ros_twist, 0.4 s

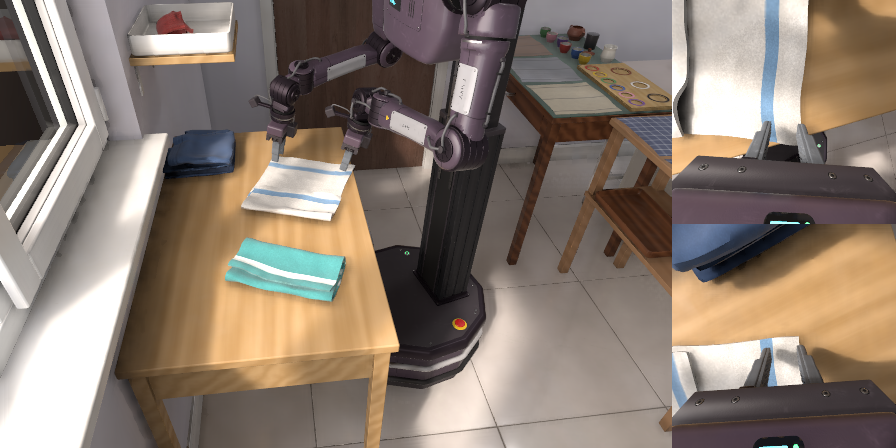R 391 -225 790, 13 -11 -99, -59 -81 1, 34. L 221 -108 789, 22 -16 -96, -58 -81 0, 34. Base. Camera 707 1032 1577, -29 -72 -64, -93 37 0

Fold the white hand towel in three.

right_twist: {linear: {x: 0.000, y: -0.002, z: -0.027}, angular: {x: 0.00, y: 0.00, z: 0.00}}
right_gripper: {position: 0.034}
left_twist: {linear: {x: -0.004, y: -0.004, z: -0.027}, angular: {x: 0.00, y: 0.00, z: 0.00}}
left_gripper: {position: 0.034}
cmd_vel: {linear: {x: 0.000, y: 0.000}, angular: {z: 0.000}}
